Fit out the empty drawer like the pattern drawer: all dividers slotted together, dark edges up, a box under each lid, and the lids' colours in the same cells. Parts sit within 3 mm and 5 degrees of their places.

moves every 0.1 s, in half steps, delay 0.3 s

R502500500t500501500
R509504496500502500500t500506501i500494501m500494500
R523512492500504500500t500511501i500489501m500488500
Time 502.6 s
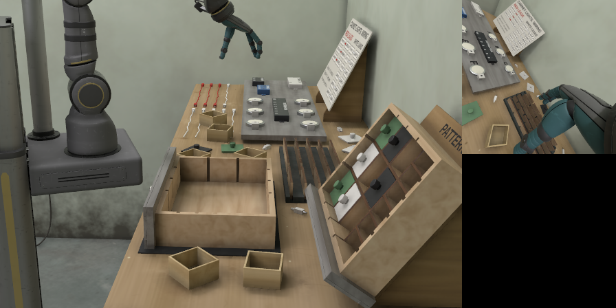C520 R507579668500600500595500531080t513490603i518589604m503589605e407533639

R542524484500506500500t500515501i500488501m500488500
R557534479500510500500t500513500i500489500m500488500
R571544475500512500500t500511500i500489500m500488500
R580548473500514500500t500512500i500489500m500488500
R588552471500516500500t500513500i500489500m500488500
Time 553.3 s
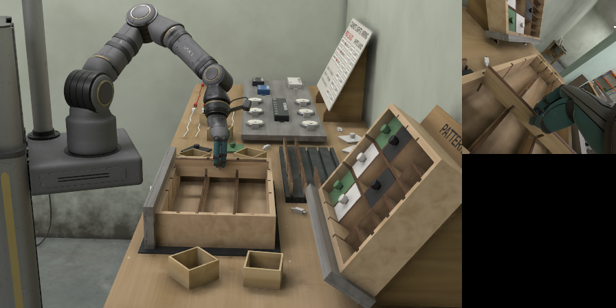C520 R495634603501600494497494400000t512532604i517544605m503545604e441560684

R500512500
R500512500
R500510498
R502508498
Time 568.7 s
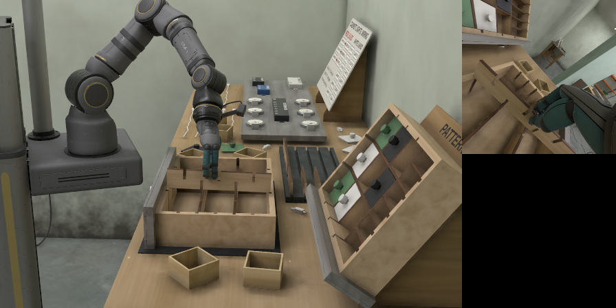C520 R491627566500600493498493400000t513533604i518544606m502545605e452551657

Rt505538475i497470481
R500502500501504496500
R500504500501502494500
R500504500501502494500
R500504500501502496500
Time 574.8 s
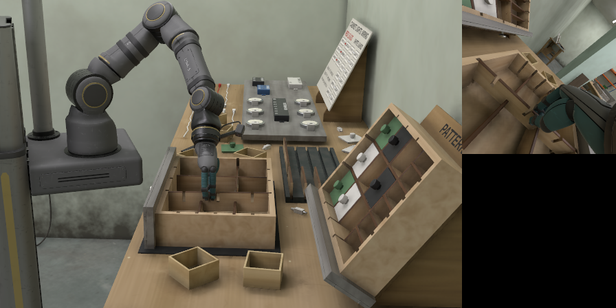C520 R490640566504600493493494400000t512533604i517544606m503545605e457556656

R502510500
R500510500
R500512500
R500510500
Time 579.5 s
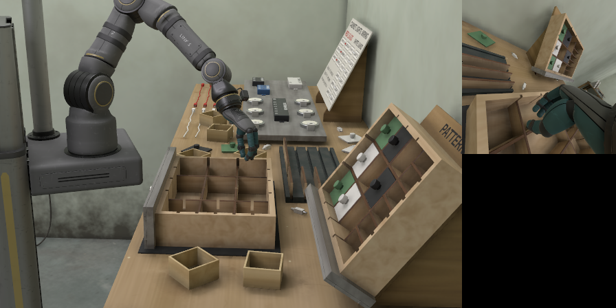C520 R512629607503600496557495418016t513525605i517554605m504554605e436545667

R544500581500462502500
R544500581500460502500
R544500581500462502500
R544500581502462502500
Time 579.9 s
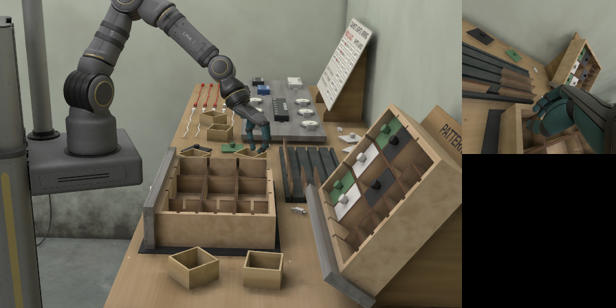C520 R519629621503600498575496434016t513525605i517554605m504554605e435543665

R544502581502462502500
R543502579502460502500
R543502579502460502500
R544500581502462502500
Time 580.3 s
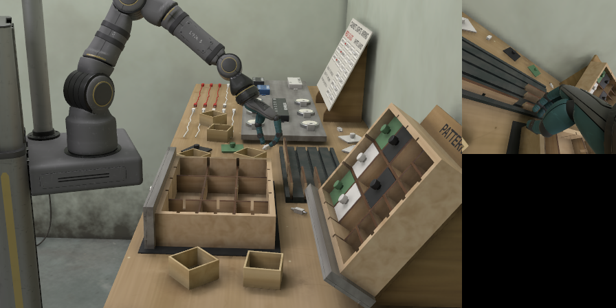C520 R526629635502600498588497452016t513525605i517554605m504554605e436543663

R544500581500462502500
R544504581500462502500
R541514576500462502500
R531534557502470502500
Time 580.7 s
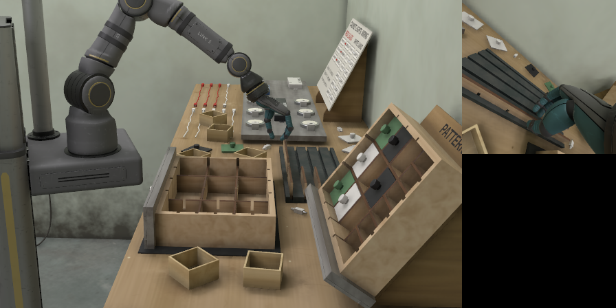C520 R534629649501600499596499474016t513525605i517554605m504554605e439543660

R519552537502480500500
R510556519
R503552507
R500542500
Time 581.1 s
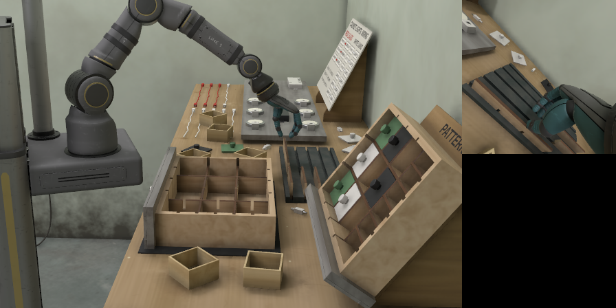C520 R540633662500600499600500494016t513525605i517554605m504554605e445547659

R500534498
R500526498
R500522500
R500516500
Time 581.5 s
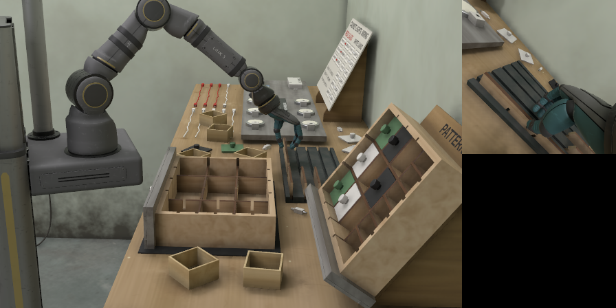C520 R541641663500600499600500497016t513525605i517554605m504554605e450550659

R500512500
hold
hold
hold
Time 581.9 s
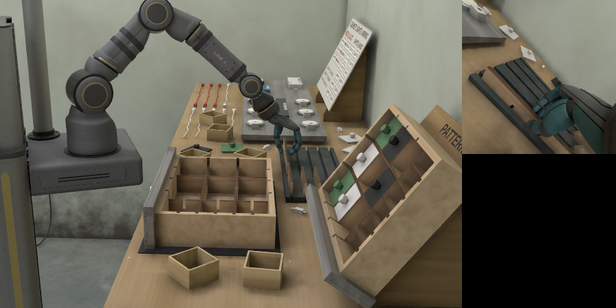C520 R541645663500600499600500496016t513525605i517554605m504554605e451552659

Rt500503500i500498500m500498500
Rt500505500i500496500m500495500
Rt500505500
Rt500505500i500496500m500495500
Rt500505500i500496500m500495500
Rt500505500i500496500m500495500
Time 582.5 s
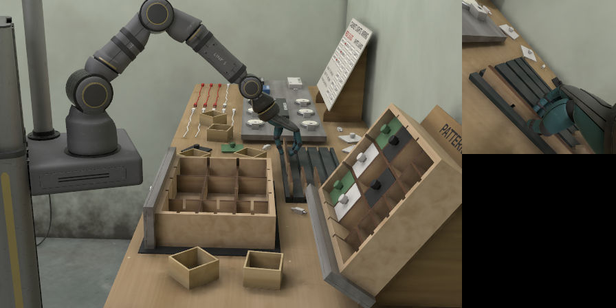C520 R541646663500600499600500496012t513527605i517553605m504552605e452552659

Rt500500499i500496500m500500499
Rt500500499i500495500m500501499
Rt501510497i500496498m500496498
Rt503527489i499487493m500490496
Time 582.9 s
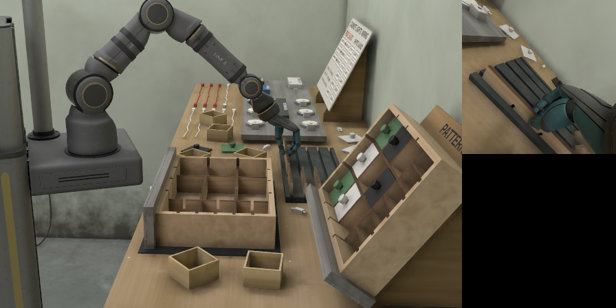C520 R541646663500600499600500496003t513531605i517548605m503547606e452552659

Rt505539478i499478487m501486494
Rt506540474i499475485m501484492
Rm502484491
R500488500
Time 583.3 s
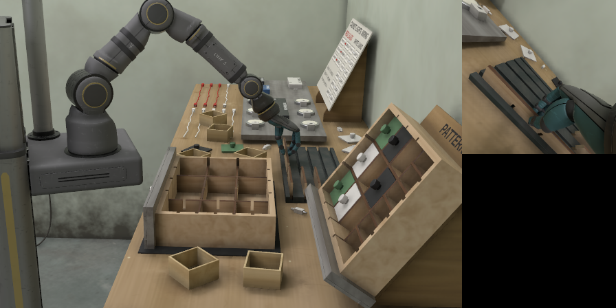C520 R541646663500600499600500496001t513533604i517546605m503546605e452552659

R500472500
R500454500
R500440500
R500428498500504502500
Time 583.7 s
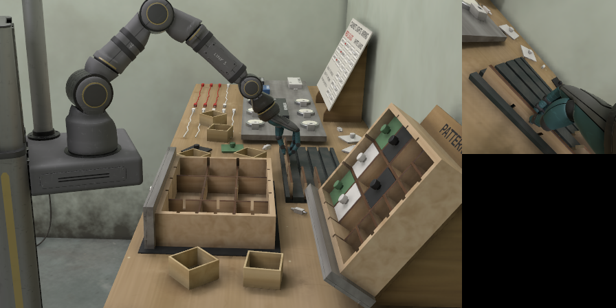C520 R541645663500600499600500496000t513534604i517546605m504547605e452552659

R497420496500506500500
R494418489500514500500
R489420484500522500500
R482432469500530500500
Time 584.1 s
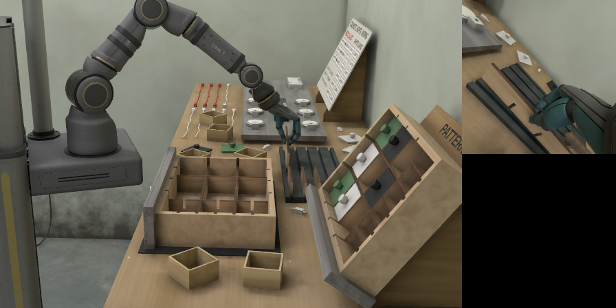C520 R541636663500600500600500496000t513534604i517546605m504546605e448548659

R475446454498536500500m500483490
R468468439498538498500
R463484432498540498500
R460496428498540498500
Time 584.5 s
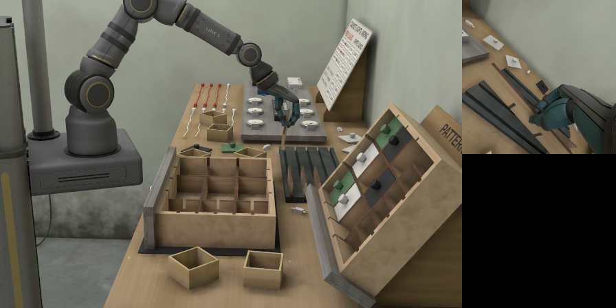C520 R539623661500600500599500485000t513534604i517546605m504546605e441544660

R458498427498540498500
R458498427498540500500
R458498427498540500500
R458500427498540500500
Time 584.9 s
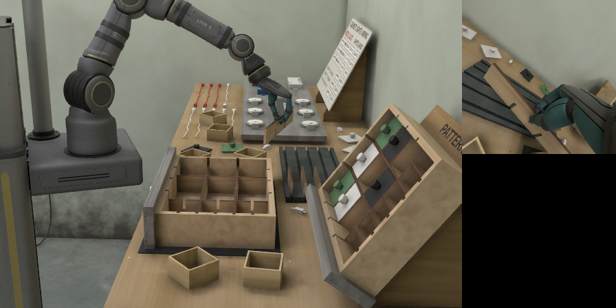C520 R533619650501600499593498463000t513534604i517546605m504546605e435542662

R457500425498540498500e485502517
R458500427498540498500
R458498427498538498500
R460498428498538500500
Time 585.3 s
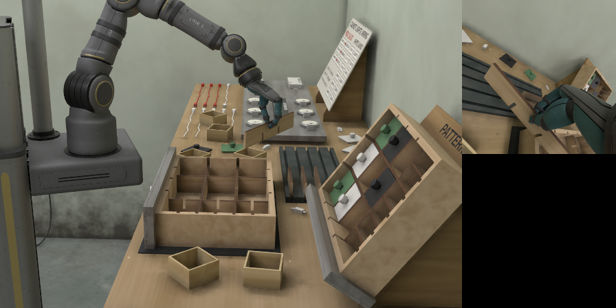C520 R526618637501600498581498442000t513534604i517546605m504546605e431541663

R460498426498538500500
R460500426498540500500
R460500426498540498500
R458498427498540498500t505537475i499475485m501483489
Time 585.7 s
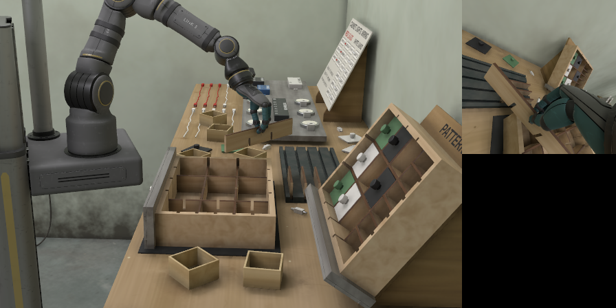C520 R518618625502600497566496425000t513534604i517546605m504546605e429541666

R457498425498540498500
R457498425498540498500
R459500424498540498500
R458500427498538500500
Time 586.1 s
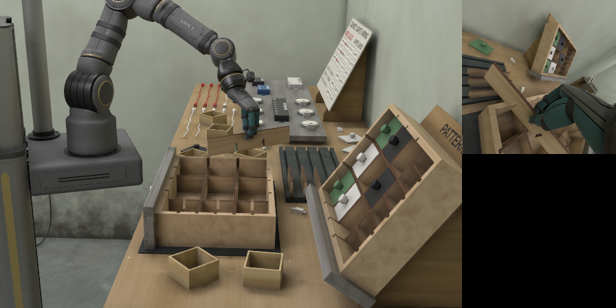C520 R511618612501600495546495411000t513534604i517546605m504546605e431542667

R458500427500538500500
R458500427500538498500
R460502428498538498500
R469518443498532498500
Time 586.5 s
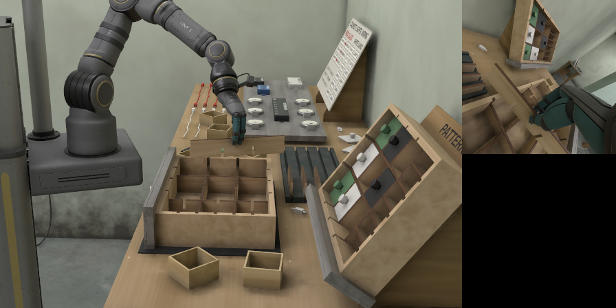C520 R504618599501600494524494403000t513534604i517546605m503545605e434544668

R478534461498522500500
R488542480
R494538491
R499524496500502500500
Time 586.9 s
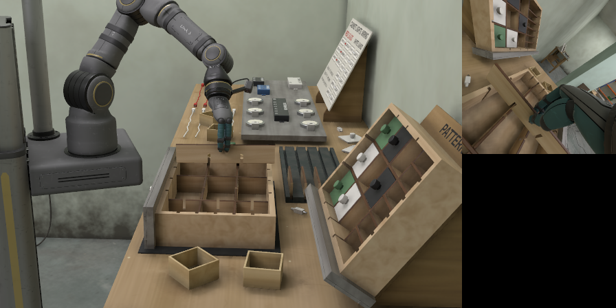C520 R497619587501600494502494400000t513534604i517546605m503545605e439546666

hold
hold
hold
R500500500
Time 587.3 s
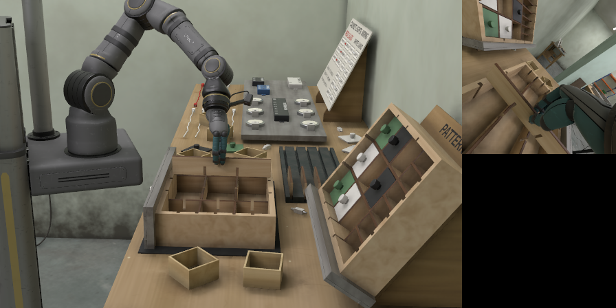C520 R495626585500600493497493400000t513534604i517546605m503545605e444549666

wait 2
R500500500500498500500t504537476m502483489
R500500500500496500500
R500502502500492502500
R498502502502492502500
R498502502502490502500
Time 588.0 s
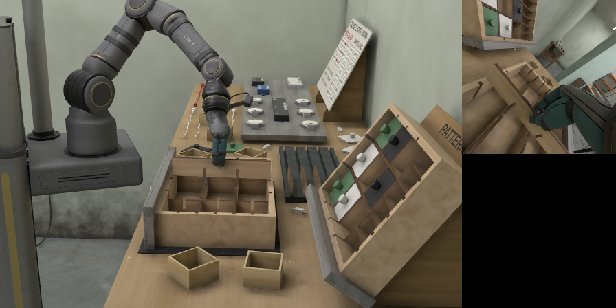C520 R495626585500600493497493400000t513534604i517546605m503545605e444549666

R498502502502490502500
R498502500
R498502500500494502500
hold
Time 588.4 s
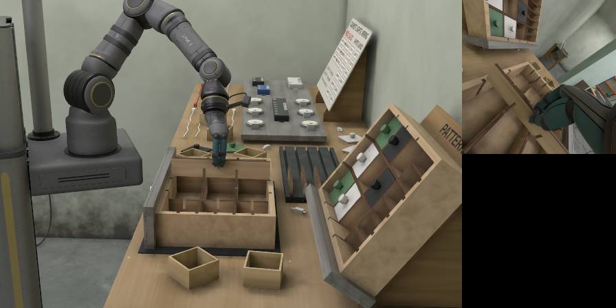C520 R495626585500600494502494400000t513534604i517546605m503545605e443548666

hold
hold
hold
hold
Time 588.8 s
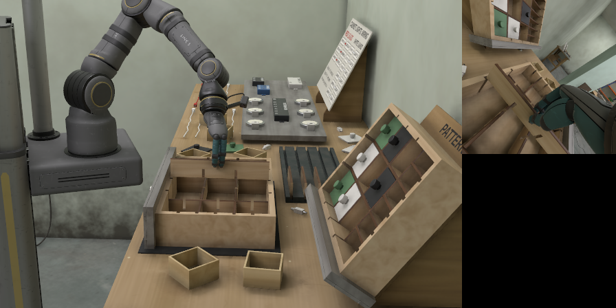C520 R494627585499600494506494400000t513534604i517546605m503545605e442547665

R502500500502498500500
R502502500t503537476
R502502498502498498500
R502502498502498498500
R500502500
R500504500
R500506500
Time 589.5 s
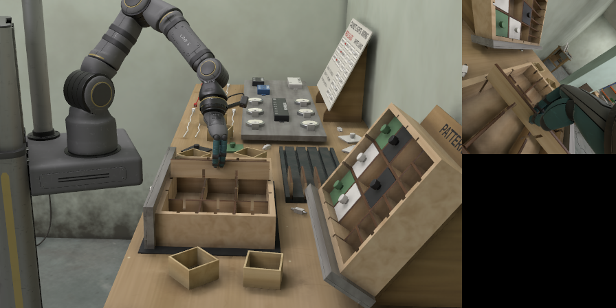C520 R495627585500600495507495400000t513534604i517546605m503545605e442547664

R502508500m502482488
R502510500
R502512500
R500514500
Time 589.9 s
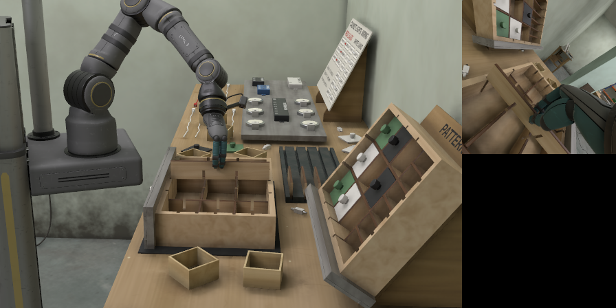C520 R495628585500600496508496400000t513534604i517546605m503545605e442547664

R500514500
R500514500
R502514500
R502514500
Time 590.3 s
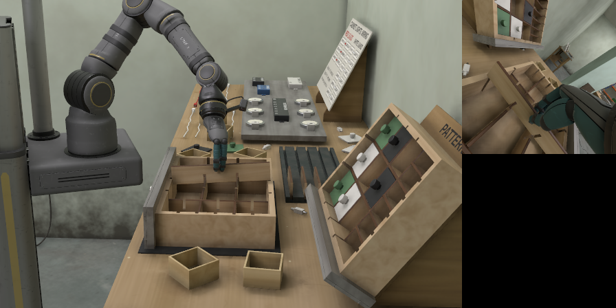C520 R495630585501600496507496400000t513534604i517546605m503545605e443547664

R500514500
R500514500
R500514500
R502516500t502536476
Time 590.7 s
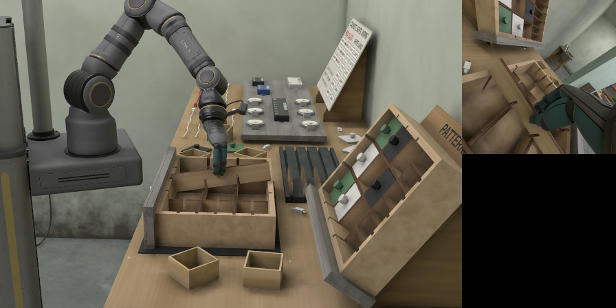C520 R495632585501600496507496400000t513534604i517546605m503545605e444548664

R502516500
R502516500
R500514500500500502500
R502498500
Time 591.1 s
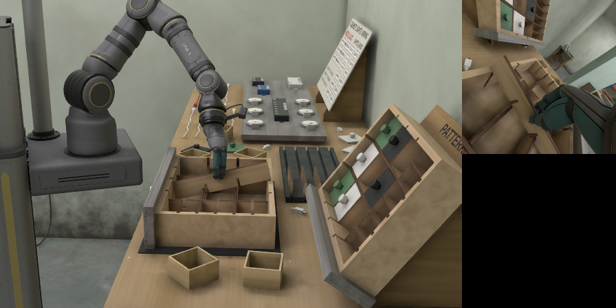C520 R495635585501600496507496400000t513534604i517546605m503545605e445549664

R502498500
hold
hold
hold
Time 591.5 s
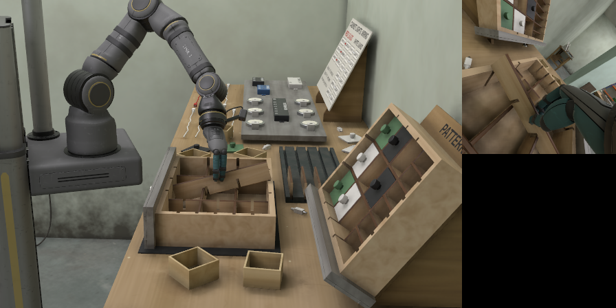C520 R495636585501600496507496400000t513534604i517546605m503545604e446550664

hold
R500498500
R500496500
R500494500
R500494500500500502500
R502494500499500504500
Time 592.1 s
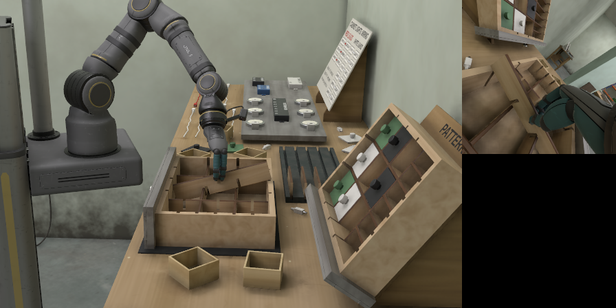C520 R495635585500600496507496400000t513534604i517546605m503545604e446550664

R502494500499500506500
R502492500500500508500
R502490500500500510500
R502490500500500510500
